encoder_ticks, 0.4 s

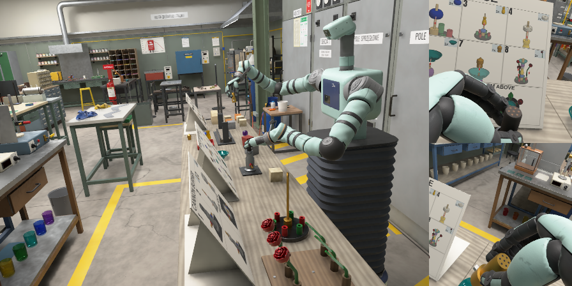R joints 45 62 -7 96 111 -96 64, 524 -292 352, -3 50 -86, 100 7 0, 10, tips 12 27 105, 19 48 105, 5 50 105. L joints 42 39 -59 111 20 -59 140, 491 5 139, 25 -78 -58, -95 -30 -1, 16, tips 13 -23 105, 20 -51 105, 6 -51 106. Torso joints 342. Base. Camera 716 1447 629, -3 -95 -30, -100 6 -8
2565,2752,1969,3143,3312,951,2780,10,12,27,105,19,48,105,5,50,105,2526,2489,1379,3314,2278,1382,3645,16,13,-23,105,20,-51,105,6,-51,106,342,0,0,2048

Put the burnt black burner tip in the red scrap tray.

2565,2752,1969,3143,3313,950,2781,0,13,42,100,19,42,103,5,40,100,2526,2489,1379,3314,2277,1382,3645,0,13,-34,102,20,-49,105,6,-47,104,342,0,0,2048
